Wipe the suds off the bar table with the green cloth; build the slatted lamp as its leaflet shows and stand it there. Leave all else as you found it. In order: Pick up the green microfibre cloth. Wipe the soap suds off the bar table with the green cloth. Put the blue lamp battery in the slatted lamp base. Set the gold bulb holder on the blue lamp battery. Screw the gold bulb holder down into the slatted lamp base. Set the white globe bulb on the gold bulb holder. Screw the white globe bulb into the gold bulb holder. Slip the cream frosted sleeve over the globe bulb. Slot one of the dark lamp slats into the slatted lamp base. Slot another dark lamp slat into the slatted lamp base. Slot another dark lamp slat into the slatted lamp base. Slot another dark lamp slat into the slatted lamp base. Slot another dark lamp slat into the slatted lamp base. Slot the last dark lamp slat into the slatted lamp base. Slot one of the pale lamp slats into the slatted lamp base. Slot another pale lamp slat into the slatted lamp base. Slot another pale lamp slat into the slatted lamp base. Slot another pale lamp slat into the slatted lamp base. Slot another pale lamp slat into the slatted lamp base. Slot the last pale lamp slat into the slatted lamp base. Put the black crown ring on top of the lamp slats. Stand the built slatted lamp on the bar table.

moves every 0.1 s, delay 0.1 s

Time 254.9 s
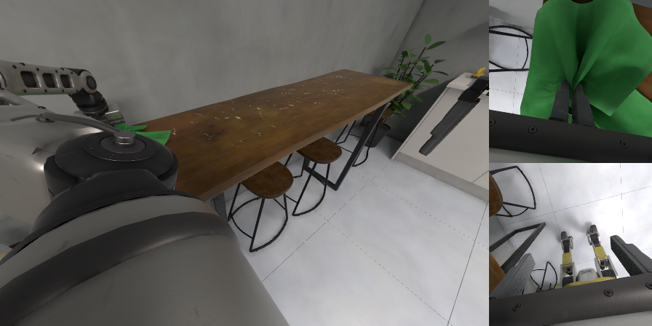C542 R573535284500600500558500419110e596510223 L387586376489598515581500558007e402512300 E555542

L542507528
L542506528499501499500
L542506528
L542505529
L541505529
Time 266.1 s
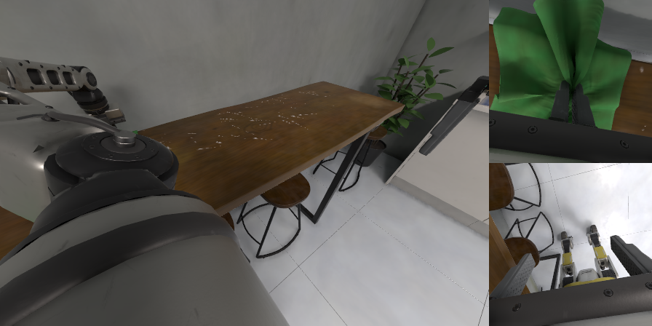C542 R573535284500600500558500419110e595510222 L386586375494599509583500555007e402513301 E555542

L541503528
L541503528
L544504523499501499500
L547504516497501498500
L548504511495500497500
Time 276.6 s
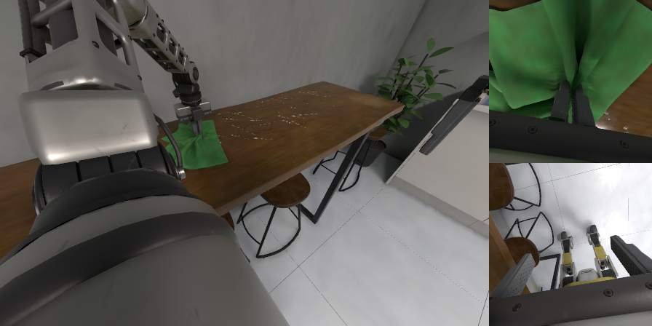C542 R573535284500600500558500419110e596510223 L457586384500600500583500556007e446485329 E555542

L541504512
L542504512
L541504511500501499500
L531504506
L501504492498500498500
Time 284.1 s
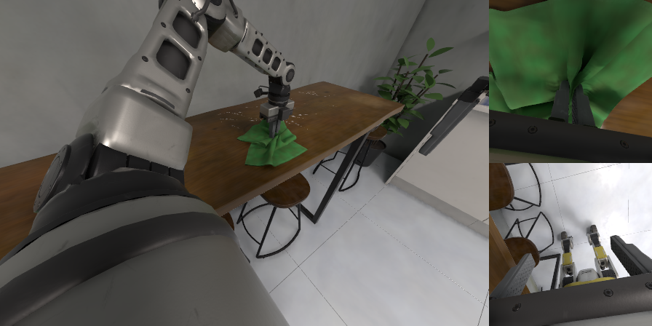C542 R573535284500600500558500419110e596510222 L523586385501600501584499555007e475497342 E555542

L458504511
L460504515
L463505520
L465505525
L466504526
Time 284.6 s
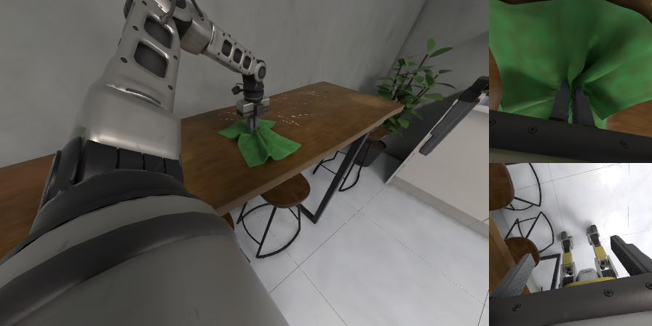C542 R573535284500600500558500419110e596510223 L505586393501600501584499555007e464499343 E555542

L467505525
L469505524
L470505523
L471505523
L477505517
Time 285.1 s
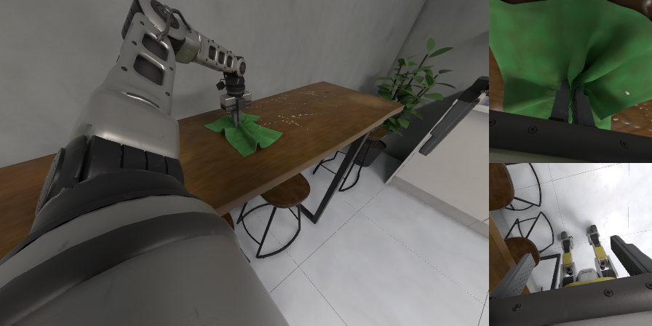C542 R573535284500600500558500419110e596510223 L490586406501600500584499555007e458506345 E555542

L488505508
hold
hold
L497505501
B502500500
B510500500
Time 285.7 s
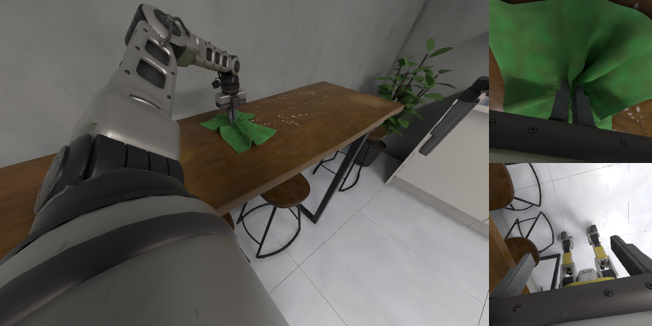C542 R573535284500600500558500419110e596510223 L486586409501600500584499555007e458509346 E555542

B521500500
B532500500
B541500499
B549500499
B556500499
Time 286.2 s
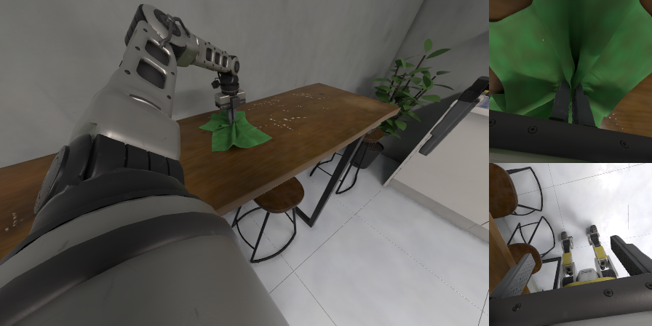C542 R573535284500600500558500419110e596510223 L486586409500600501584499555007e458509346 E555542

B561500500
B565500500
B567500499
B567500499
B565500499
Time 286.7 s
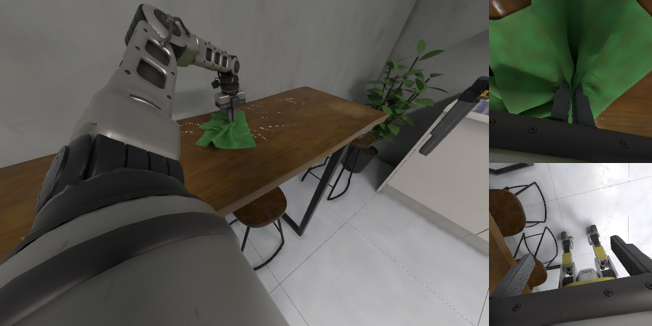C542 R573535284500600500558500419110e596510223 L486586409500600501584500555007e458509346 E555542

B563500499
B558500499
B552500500
B544500500
B536500500
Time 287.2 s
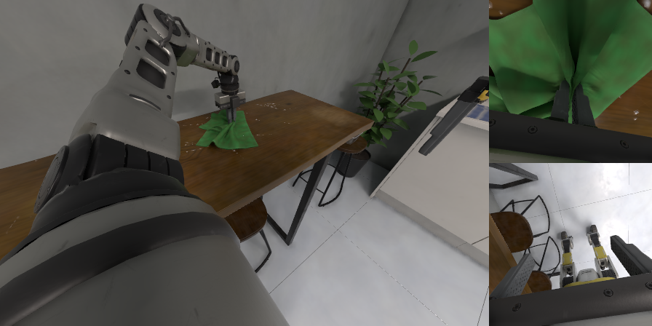C542 R573536284500600500558500419110e595510223 L485586409500600500584500555007e458509346 E555542

B526500500
B516500500
hold
hold
L499500500500500500500 B500500500
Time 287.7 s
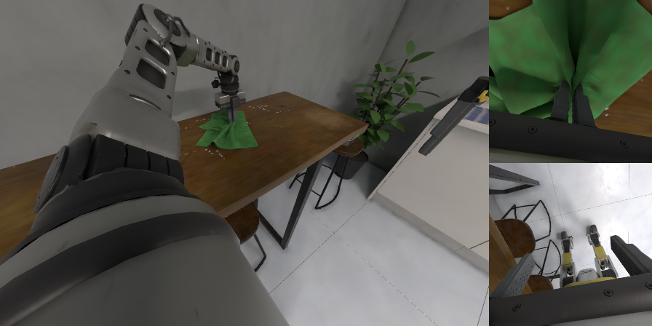C542 R573535284500600500558500419110e596510223 L486586409500600501584499555007e458509346 E555542

L499501500
hold
hold
L495502504501500501500
L481502514504500503500
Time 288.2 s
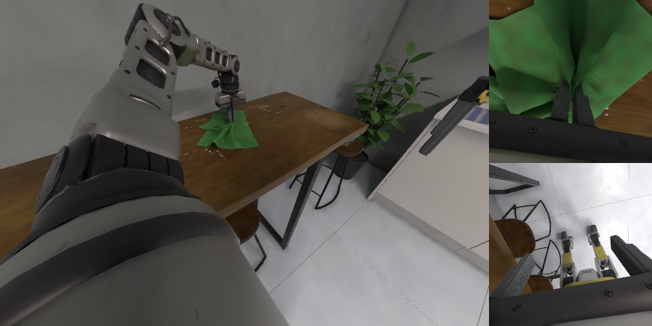C542 R573535284500600500558500419110e596510222 L486586409500600501583500555007e458509346 E555542

L466502522507500505500
L460502526509500506500
L459500527509500506500
L460499526509500507500
L460498519508500506500
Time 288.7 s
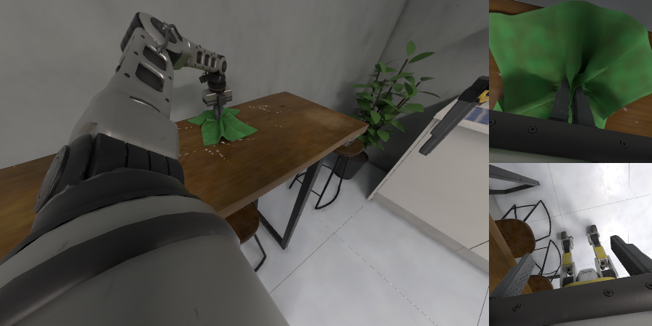C542 R573535284500600500558500419110e596510222 L466586422490598516583500556007e454512346 E555542

L459497499
L459499480500500500500
L460502473498500499500
L461504472498500499500
L459505471497500499500
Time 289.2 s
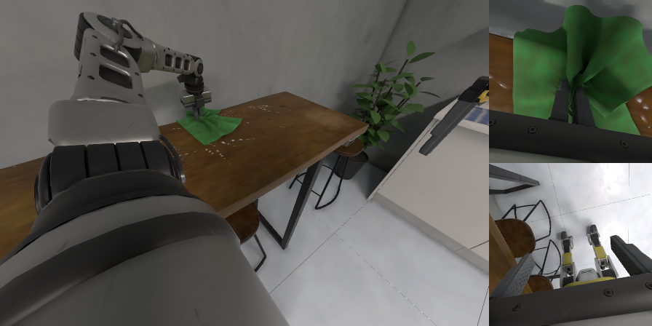C542 R573535284500600500558500419110e596510222 L447585416489598518583499556007e438511340 E555542

L457505469497500499500
L456505470497500499500
L457504471497500499500
L458504471496500499500
L457504470496500499500
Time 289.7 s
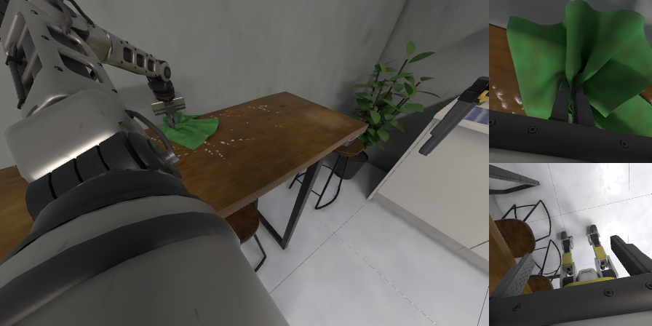C542 R573536284500600500558500419110e595510222 L425586400492599515583498555007e425502328 E555542

L457504470496500499500
L458504470
L458504471497500500500
L457504471496500499500
L457503471496500499500
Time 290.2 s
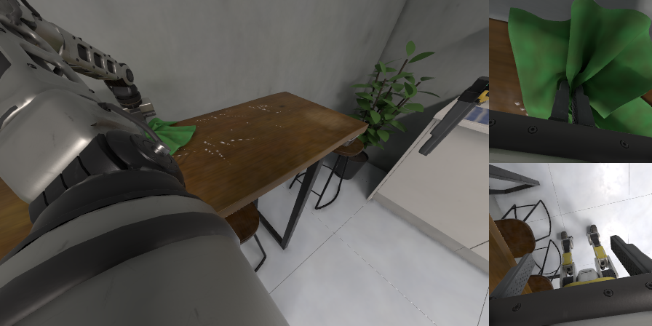C542 R573536284500600500558500419110e595510223 L403586384495599511583498556007e417499317 E555542

L463503469496500499500
L483503463493500497500
L505503468492500496500
L524503493
L536502517
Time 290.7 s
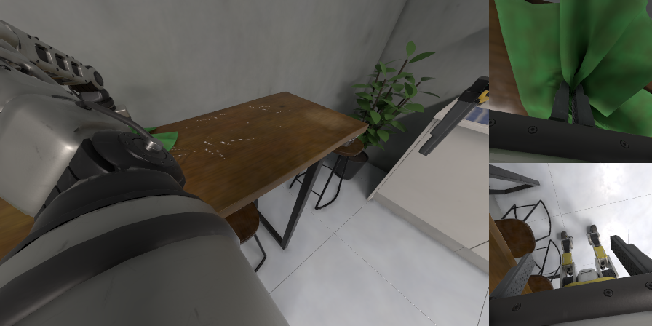C542 R573535284500600500558500419110e596510223 L395586369500600502583499556007e411497307 E555542

L542502529
L543502531
L543502531500501501500
L542502531501501501500
L542502531
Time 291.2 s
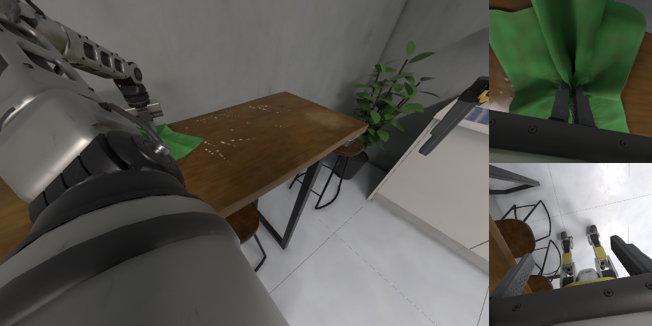C542 R573535284500600500558500419110e596510223 L416586383499600501583500556007e417498317 E555542

L543502531501500500500
L543502531
L542503530501500500500
L542503530
L543503531501500500500
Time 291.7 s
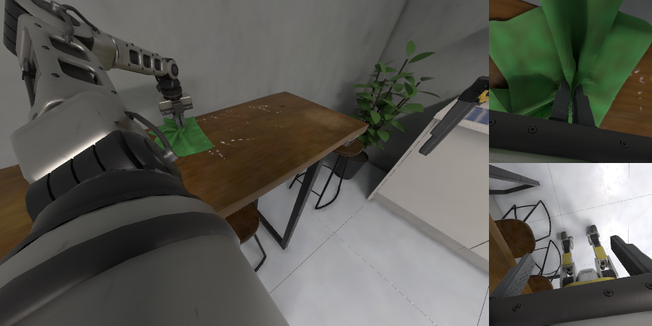C542 R573535284500600500558500419110e596510223 L440586400498600503583500555007e426510332 E555542

L529516522498500505500
L525507519500499502500
L520503513502499497500
L508503508
hold
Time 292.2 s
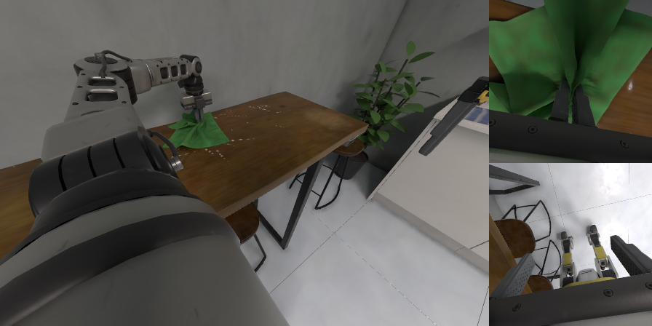C542 R573536284500600500558500419110e596510222 L452586409497600504583500556007e431526338 E555542

L500503501500500499500
hold
hold
Le501496500
hold
